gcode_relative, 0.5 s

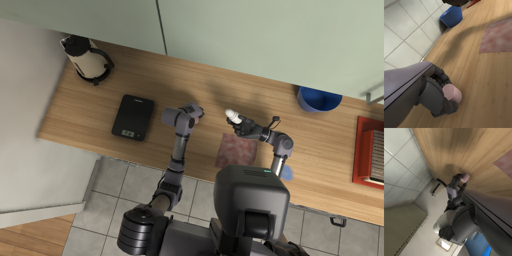R 512 -1 1120, 6 70 71, 6 71 -70, 33, tips 15 22 124, 23 70 126, 5 70 125, -12 43 56, -28 40 51. L 518 174 932, 0 0 -100, -77 64 0, 37, tips 16 -19 124, 23 -73 125, 5 -71 125, -12 -43 56, -28 -40 50. Base. Camera 187 104 2094, 24 6 -97, 24 -97 0

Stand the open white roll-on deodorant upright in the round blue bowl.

T1 G91 G1 X0.0 Y0.0 Z0.0 A0.0 B0.0 C0.0 S17.9
T2 G91 G1 X0.9 Y-17.9 Z85.3 A-11.0 B-4.9 C-10.9 S55.2
T2 M100 (thumb) -0.1 4.2 0.1
T2 M100 (index) 0.5 -5.5 1.0
T2 M100 (middle) 0.0 -6.7 0.2
T2 M100 (ring) 0.2 2.8 7.7
T2 M100 (little) 0.3 2.2 6.8
